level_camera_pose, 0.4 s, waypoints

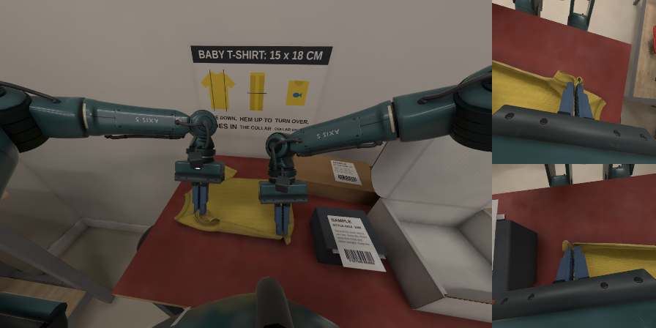R 90 382 226, 2 84 -54, -100 0 -4, 4. L -115 343 258, -5 85 -52, -100 0 10, 5. Base. Head 7 38. Camera 421, 0 61 79, 100 0 0
R523596307502584446400500496004 L471586314495585448400500510005 B500500500 E500500

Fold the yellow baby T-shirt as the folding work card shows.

R523596312509573432401500487006 L472591321492574434401500512007
